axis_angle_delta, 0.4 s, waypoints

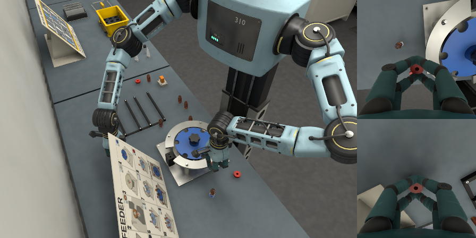R 527 -196 877, 0 1 -100, -82 -57 -1, 0, tips 19 -2 129, 19 5 129, -19 2 128, -19 -5 130. L 336 159 971, 0 0 -100, -44 -90 0, 0, tips 20 1 130, 19 -5 130, -19 0 129, -19 6 130. Base. Camera 742 397 1753, -45 -47 -76, -70 71 -2

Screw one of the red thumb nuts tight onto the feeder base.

right position: 0.0 0.0 0.0; gripper: 0.0; thumb: -0.1 0.5 -0.2; index: 0.0 -1.0 -0.4; middle: 0.0 -0.6 -0.4; ring: 0.0 1.0 -0.5
left position: 4.2 -6.8 0.3; rotation: -0.02 -0.01 1.00 16.8; thumb: -0.1 -0.5 -0.3; index: 0.0 1.1 -0.5; middle: 0.0 0.8 -0.3; ring: 0.0 -1.1 -0.5
base: 0.0 0.0 0.0
